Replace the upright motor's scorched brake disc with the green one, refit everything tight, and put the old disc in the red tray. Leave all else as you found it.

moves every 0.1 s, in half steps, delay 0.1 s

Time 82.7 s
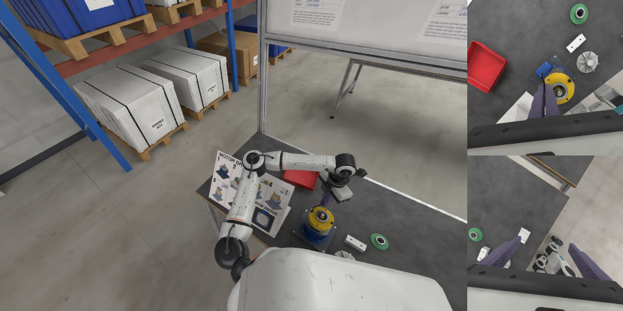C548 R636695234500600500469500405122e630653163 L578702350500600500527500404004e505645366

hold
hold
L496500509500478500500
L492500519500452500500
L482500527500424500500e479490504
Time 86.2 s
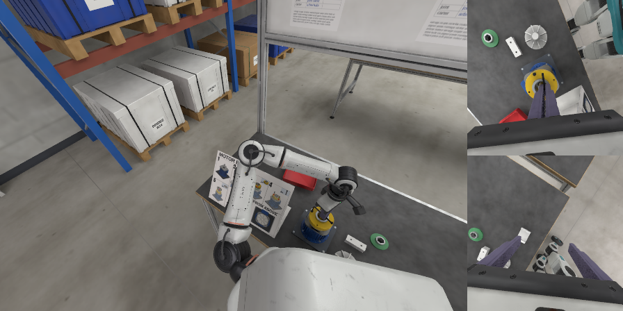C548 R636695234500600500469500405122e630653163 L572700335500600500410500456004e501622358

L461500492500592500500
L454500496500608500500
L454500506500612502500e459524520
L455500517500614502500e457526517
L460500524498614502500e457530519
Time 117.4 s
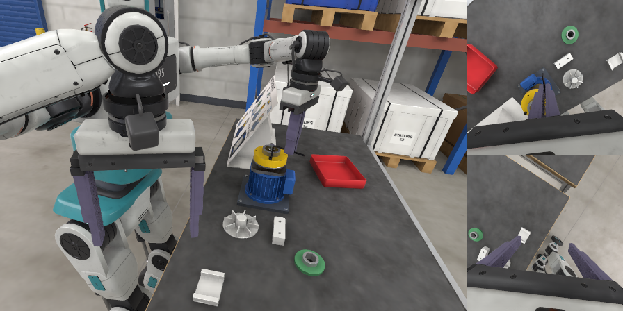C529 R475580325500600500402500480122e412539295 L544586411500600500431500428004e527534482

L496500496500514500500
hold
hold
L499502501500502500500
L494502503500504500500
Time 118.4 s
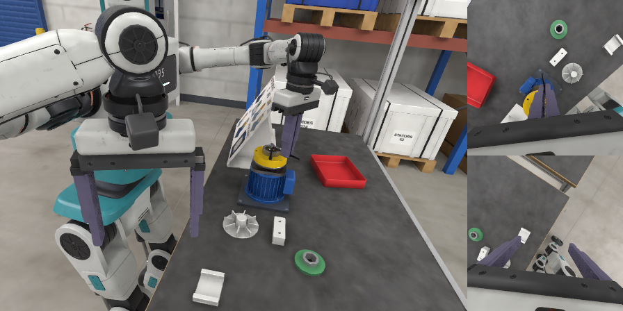C529 R475580325500600500402500480122e412539295 L543588411500600500425500434004e527535483

hold
hold
L507500507500478500500
L514500515500452500500
L518500527499424501500
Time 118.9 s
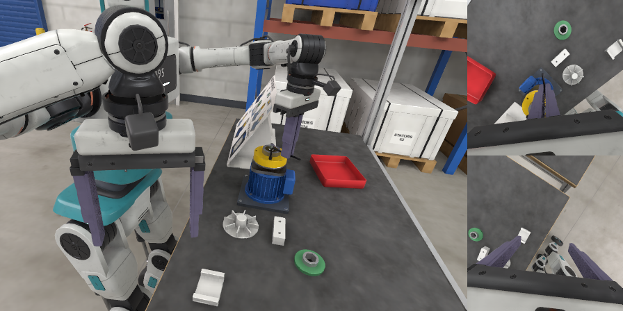C529 R475580325500600500402500480122e412539295 L544588412500600500434500425004e527535483

L518500537500402500500
L511500545500392500500e499490540
L501500547501388501500e497488545
L491500546501388501500
L481500542501390501500
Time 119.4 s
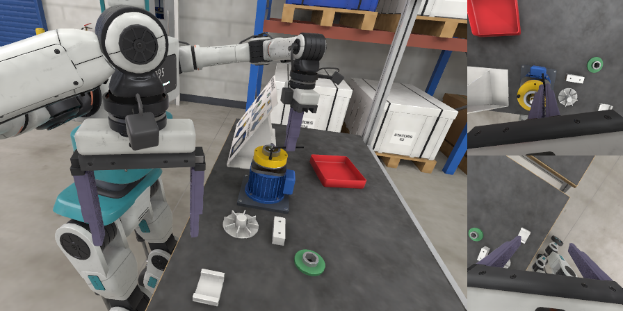C529 R475580325500600500402500480122e412538295 L547588423500600499524499403004e527534494

L472500537501390501500
L465500530501388501500
L459500522500388503500
L455500514500388503500e493486520
L453500501500390503500e493480510
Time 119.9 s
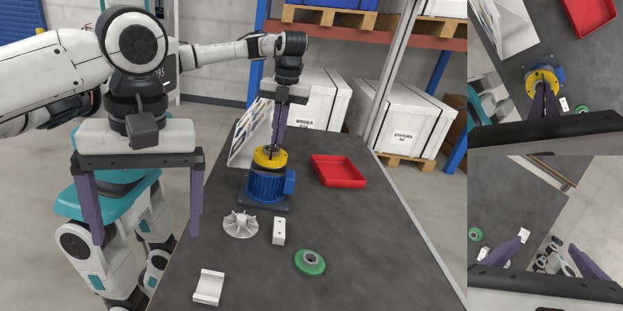C529 R475580325500600500402500480122e412538295 L537588433501600500599499484004e524531506

L453500493500390503500
L455500481499388501500
L460500472499388501500
L467500465499388501500
L475500459500388500500e498472466
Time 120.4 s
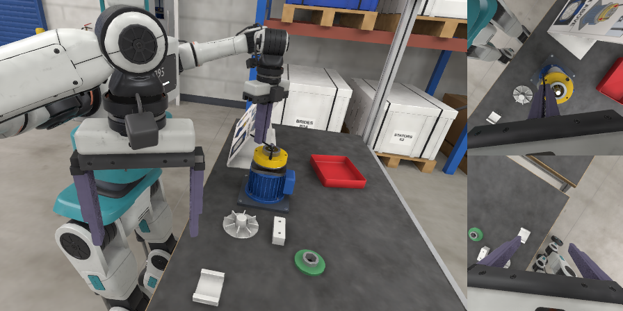C529 R475580325500600500402500480122e412538295 L526588429500600500570500571004e524527504

L485500454499390499500
L493500451499388499500
L504500450499388499500
L513500453499388499500
L523500456499388499500
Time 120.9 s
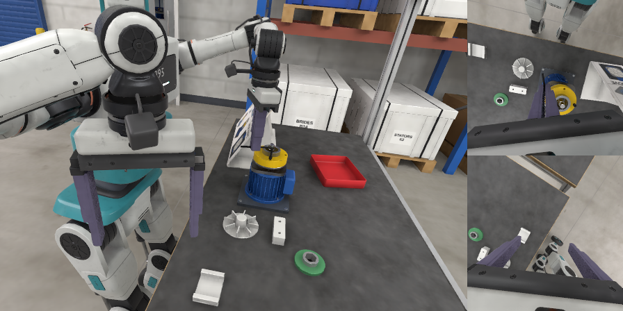C529 R475580325500600500402500480122e412538295 L523588415499600501461499592004e523519490

L531500463499392499500
L533500473500406497500
L529500480500426497500
L514500494500468497500
L499498501499508499500
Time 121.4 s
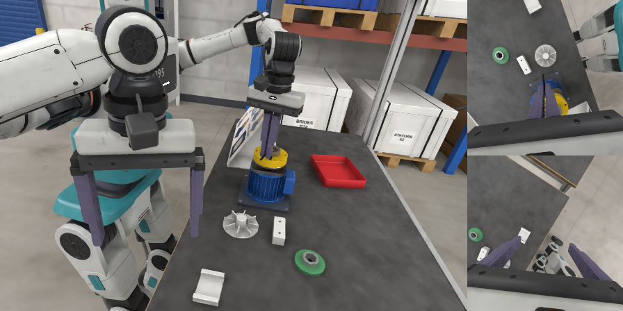C529 R475580325500600500402500480122e412538295 L529588409499600500409499542004e522517484

L496492502499516499500
L499486501500510500500
L494488503500518500500e496490502
L486492509500536500500
L478496521500568500500
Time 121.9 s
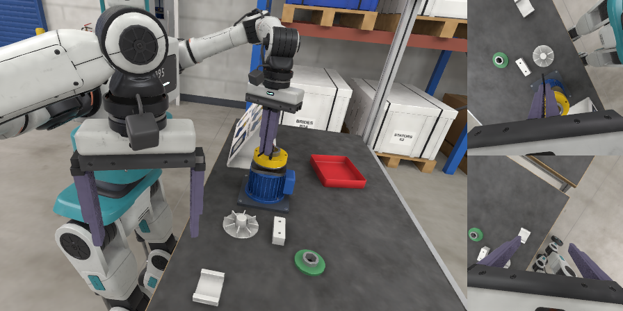C529 R475580325500600500402500480122e412539295 L527585410500600500420500560004e522516485

L475498531500594500500
L479500538500606500500
L485502543500612500500
L495502547500614500500
L505500548500614500500
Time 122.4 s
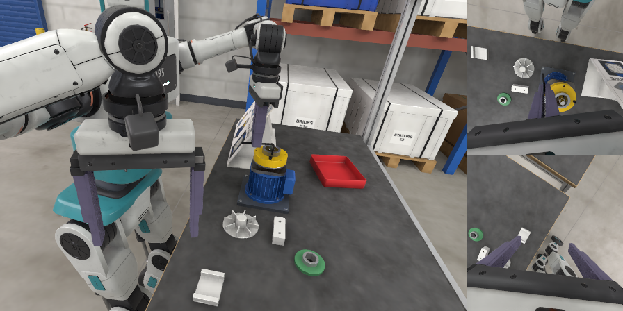C529 R475580325500600500402500480122e412539295 L523585421500600499508501600004e523521497

L515500543501614501500
L526502540503614500500e500520533
L533502532501614499500e500518527
L540500525500616500500e502522518
L545500516500616500500e503520508
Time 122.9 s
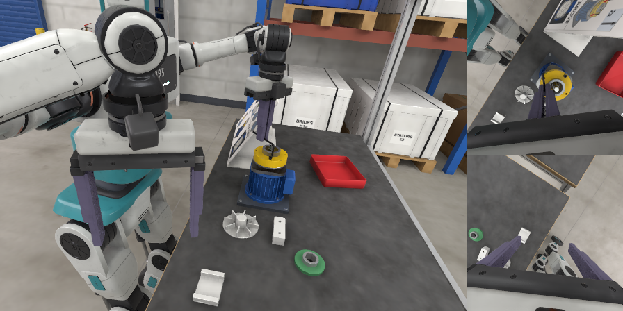C529 R475580325500600500402500480122e412538295 L530585431500600500592500539004e524528505

L548502506500614500500
L548500495499614499500
L546500485499614499500
L541500475501614499500
L537500468500616497500
